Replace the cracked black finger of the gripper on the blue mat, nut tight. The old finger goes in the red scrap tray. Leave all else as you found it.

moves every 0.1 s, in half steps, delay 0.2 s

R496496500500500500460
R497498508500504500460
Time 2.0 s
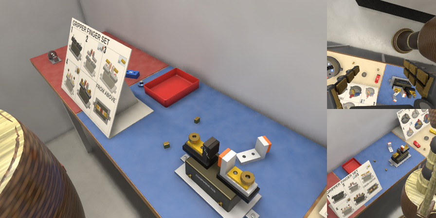C541 R511553235500600500418500557132e440418275

R496502520500508500460
R497506544500518500500
R495510568500528500500
R494516596500540500460
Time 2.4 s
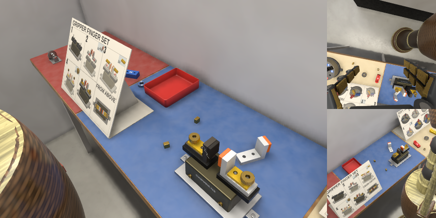C541 R511554239500600500422500562129e440418277

R495524616500550498460
R494526626500554498460
R494526626502556500460
R494526624504556500460
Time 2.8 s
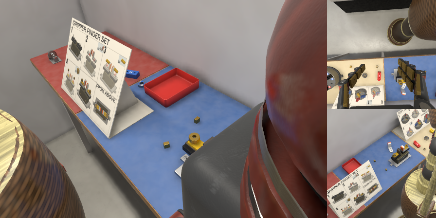C541 R511559261500600499446501584095e439417285

R494526622504558498460
R494524622502556498461
R494522626502556500500
R496522626502556500500
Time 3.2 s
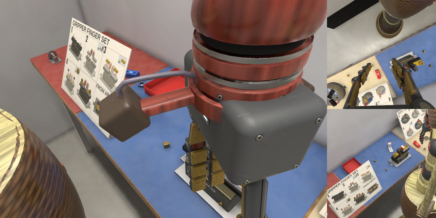C541 R510565286500600499483501599058e440418293

R498524626504558498500
R498526624504558498500
R498526620504556498500
R499526614504554500500
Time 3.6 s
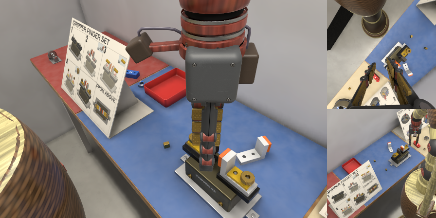C541 R510570312500600499523501597038e444420303

R499526612504554500500
R498532602502548500500
R497538586502538498500
R497542560502526498500
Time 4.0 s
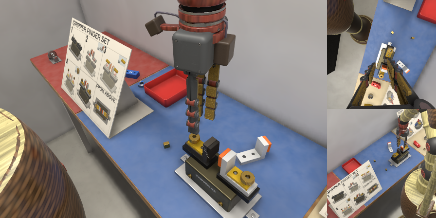C541 R510576334499600499557501582038e449425314

R497546532504516498500
R497540512
R498528504
R500512502
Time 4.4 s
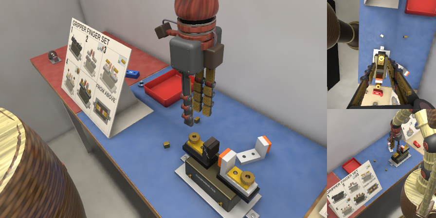C541 R510586343500600499567501574038e455430320

hold
hold
hold
R496498500
hold
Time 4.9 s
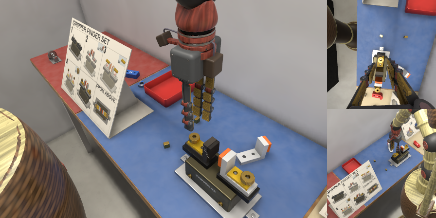C541 R510588343500600500567500574038e456431320

R494496500
R494494500
hold
hold
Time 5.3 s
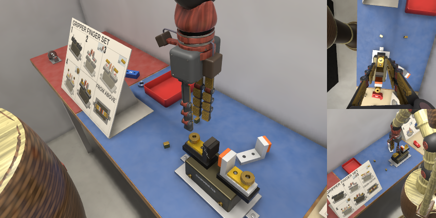C541 R510588343500600500567500574038e456431320

R496498498
R496506498
R492516497
R492534497
R492544497
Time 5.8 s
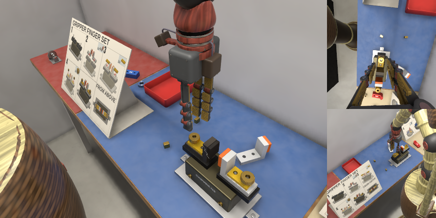C541 R510589343500600500567500574038e457432321

R494546498
R496540498
R496528498
R496516500
